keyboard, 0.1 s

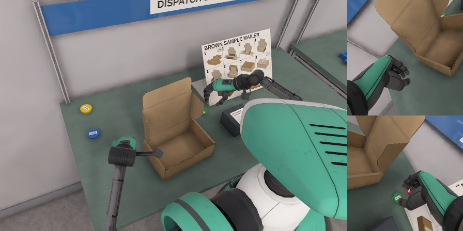R 230 825 836, -19 98 5, -93 -20 30, 36, tips 14 22 124, 21 72 126, 4 72 125, -13 73 122, -28 75 109. L -97 817 520, 0 100 6, 12 6 -99, 9, tips 15 -35 124, 22 -60 126, 4 -59 125, -13 -59 121, -28 -61 110. Base. Camera 1834, 5 74 67, 100 -7 0

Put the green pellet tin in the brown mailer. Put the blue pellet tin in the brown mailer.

R> a2 f2 w4 l1 z5 little 0 2 0 L> a12 f1 w4 q1 z5 thumb 0 1 0 index 0 -1 0 ring 0 -2 0
